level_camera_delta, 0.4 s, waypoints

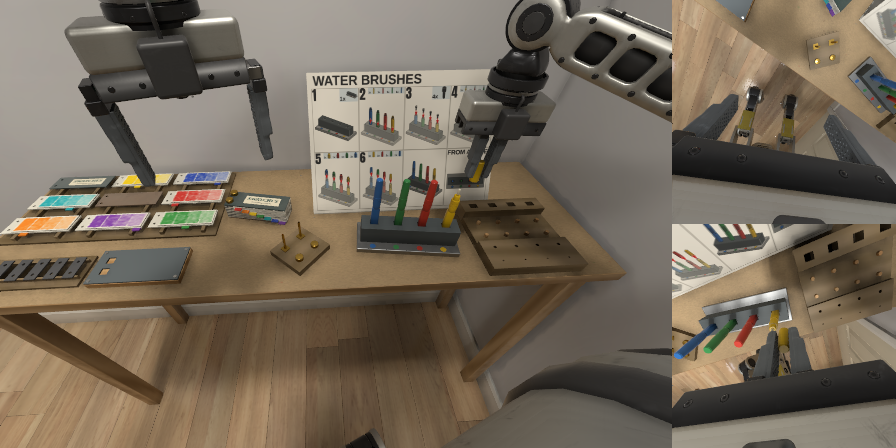R 242 267 400, 0 100 0, 100 0 -5, 14. L -134 157 256, 0 100 0, 91 0 41, 110. Camera 450, 0 71 71, 100 0 0

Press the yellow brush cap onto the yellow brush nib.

R481506495499501501486 L500500500
